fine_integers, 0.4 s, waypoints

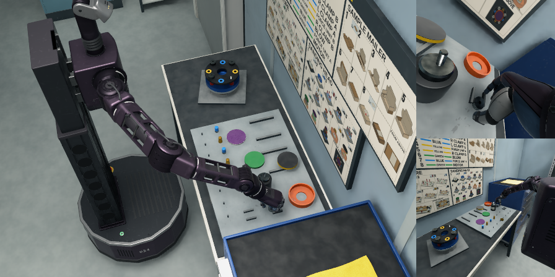R 496 -561 51, 0 0 -100, 93 -36 0, 27, tips 12 12 105, 13 67 105, 5 37 62, -8 34 56, -18 33 51. Base. Camera 129 -1400 1577, 12 61 -78, 96 -28 -7
49572,-56119,5122,-25849,-17829,-48,2686,1221,1215,10459,1263,6662,10526,531,3659,6244,-814,3367,5595,-1784,3269,5054,0,0,0

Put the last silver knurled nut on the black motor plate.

49557,-56156,4810,-25854,-17829,-50,1835,1275,2029,10412,1313,5925,10478,530,3660,6149,-814,3367,5445,-1784,3269,4904,0,2,0
